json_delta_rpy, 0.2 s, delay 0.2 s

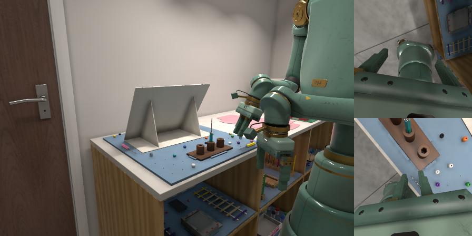R 324 -176 890, 39 -1 -92, 13 -99 6, 26. L 334 99 848, 0 0 -100, 0 -100 0, 110. Base. Camera 657 617 1142, -9 -97 -23, -100 10 0

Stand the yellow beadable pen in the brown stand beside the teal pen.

{"right": {"position": {"x": -11.5, "y": -5.7, "z": -4.3}, "rotation": {"roll": -1.4, "pitch": 6.2, "yaw": 4.5}}}
